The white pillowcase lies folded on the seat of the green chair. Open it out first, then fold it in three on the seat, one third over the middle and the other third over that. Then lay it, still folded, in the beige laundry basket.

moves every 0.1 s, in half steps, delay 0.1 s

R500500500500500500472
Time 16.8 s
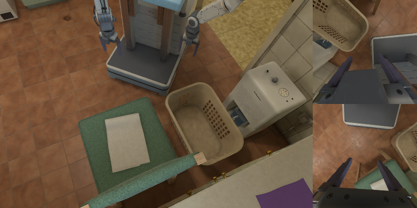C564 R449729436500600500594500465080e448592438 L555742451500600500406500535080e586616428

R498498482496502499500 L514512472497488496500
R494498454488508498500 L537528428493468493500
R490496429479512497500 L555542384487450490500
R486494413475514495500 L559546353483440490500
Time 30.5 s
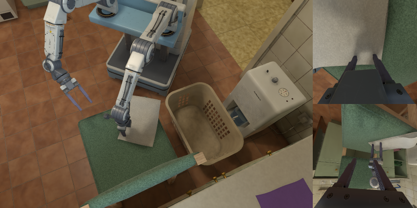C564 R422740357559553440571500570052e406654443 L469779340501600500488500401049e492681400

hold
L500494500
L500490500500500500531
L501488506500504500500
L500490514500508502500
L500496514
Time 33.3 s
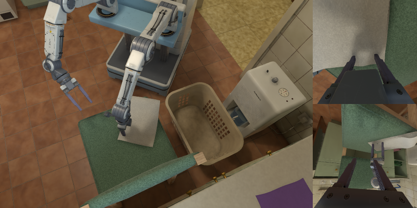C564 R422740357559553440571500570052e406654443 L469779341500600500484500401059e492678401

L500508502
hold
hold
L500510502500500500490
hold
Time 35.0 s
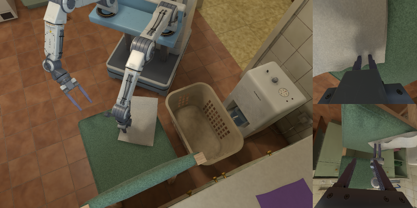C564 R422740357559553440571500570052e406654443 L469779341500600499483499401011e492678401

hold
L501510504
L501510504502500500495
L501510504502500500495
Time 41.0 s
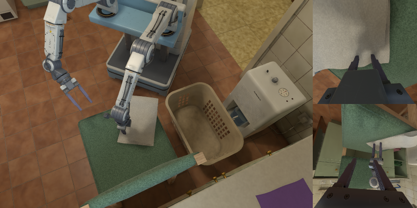C564 R422740357559553440571500570052e406654443 L469779341501600504486504401037e492682400

hold
L503512504
L503510504
L503508504502500500508
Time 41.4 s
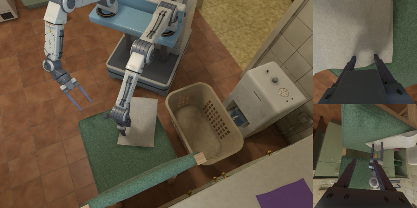C564 R422740357559553440571500570052e406654443 L469779341501600504487504401055e492682400

L503504504
L501500504502500500517
L497498504498500500500
L493500505494500501500
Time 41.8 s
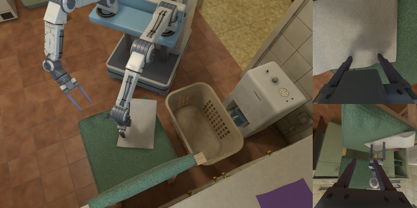C564 R422740357559553440571500570052e406654443 L469778341501600504487504401080e492681400

L491506505
L493510505
L496514503
L498516502
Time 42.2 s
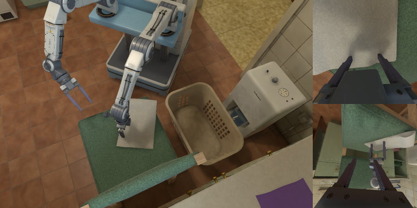C564 R422740357559553440571500570052e406654443 L468779342500600501487501401080e491679401

hold
L498516502
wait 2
L501508504500500500500
L501500504
L493498491
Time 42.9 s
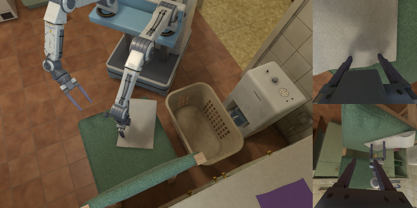C564 R422740357559553440571500570052e406654443 L468779342500600500487500401080e491679401

L485498478
L485504476
L490508483
L495512493
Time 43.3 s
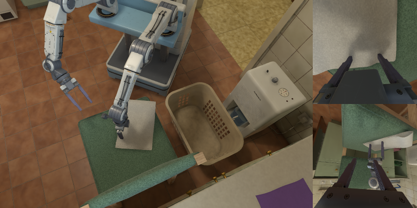C564 R422740357559553440571500570052e406654443 L467779339501600500487500401080e491682400

L497514496
hold
L500514500500500500490
hold
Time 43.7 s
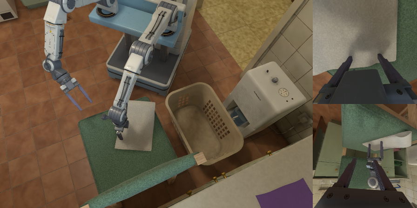C564 R423740357559553440571500570052e406654443 L466779338500600500487500401077e491685400

L501514504
hold
L501514504500500500490
hold
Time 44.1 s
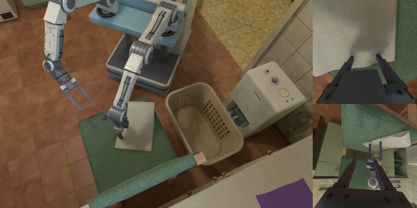C564 R422740357559553440571500570052e406654443 L466779338500600500487500401062e491685400

L503514504500500500497
hold
L503514504502500500490
hold
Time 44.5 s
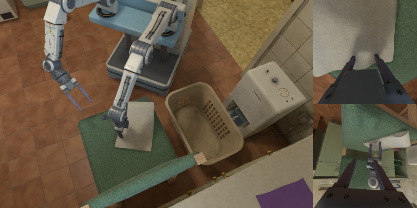C564 R422740357559553440571500570052e406654443 L466779338500600500487500401051e491684400

L501514504502500500490
L503514504
L503514504500500500497
hold
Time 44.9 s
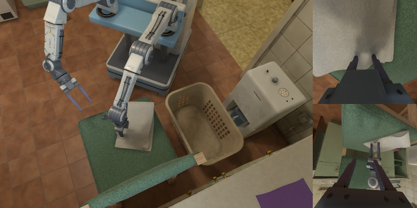C564 R422740357559553440571500570052e406654443 L466779338500600500486500401040e491685400

hold
hold
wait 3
L503514504502500500490
L503514504502500498490
